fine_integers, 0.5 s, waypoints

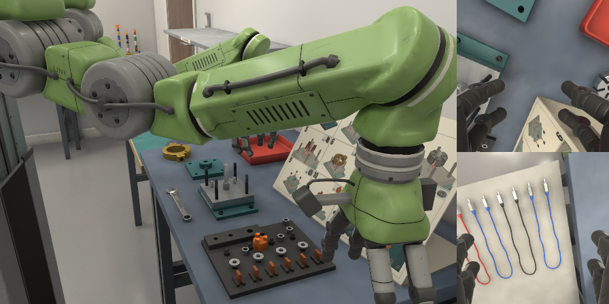R 482 -476 171, 1 0 -100, 0 100 0, 126, tips 18 -74 147, 18 74 147, -18 74 147, -18 -74 147. L 484 140 107, 4 -8 -100, 81 59 -2, 63, tips 18 39 147, 18 -39 146, -18 -39 146, -18 39 146. Base. Camera 283 -794 481, 13 92 -38, 99 -14 -1
48206,-47576,17055,0,31353,31,12610,1842,-7386,14666,1842,7368,14672,-1842,7367,14672,-1842,-7368,14672,48361,13962,10687,13913,27397,-812,6250,1834,3903,14664,1842,-3947,14618,-1842,-3895,14636,-1842,3905,14628,0,0,0

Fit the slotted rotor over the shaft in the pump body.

48155,-47640,17033,1,31422,4,12610,1842,-7381,14669,1842,7362,14675,-1842,7362,14675,-1842,-7362,14675,59981,20456,7240,12191,28242,-451,6289,1834,3925,14664,1842,-3991,14620,-1842,-3939,14638,-1842,3950,14630,38,25,0
